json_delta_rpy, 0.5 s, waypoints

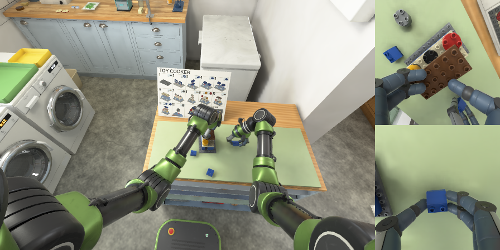R 573 -220 53, 0 0 -100, 9 -100 0, 28, tips 0 -23 145, 12 21 147, -12 21 147. L 592 -73 113, 1 0 -100, 77 -63 1, 32, tips 0 24 128, 12 -24 131, -12 -25 131. Base. Camera 105 5 885, 56 5 -83, 9 -100 0

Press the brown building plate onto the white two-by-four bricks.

{"right": {"position": {"x": 0.3, "y": 0.3, "z": 0.0}, "grip": 0.10, "thumb": {"thumb_x": 0.0, "thumb_y": 5.9, "thumb_z": -1.4}, "index": {"index_x": 0.0, "index_y": -5.2, "index_z": -1.7}, "middle": {"middle_x": 0.0, "middle_y": -5.2, "middle_z": -1.7}}, "left": {"position": {"x": -0.2, "y": 0.1, "z": -7.1}, "rotation": {"roll": 1.4, "pitch": 1.9, "yaw": 0.0}, "grip": 0.13, "thumb": {"thumb_x": 0.0, "thumb_y": -2.9, "thumb_z": -0.8}, "index": {"index_x": 0.0, "index_y": 2.8, "index_z": -0.9}, "middle": {"middle_x": 0.0, "middle_y": 2.1, "middle_z": -0.1}}, "base": {"forward": -0.1, "left": 0.0, "turn_left": 0.0}}
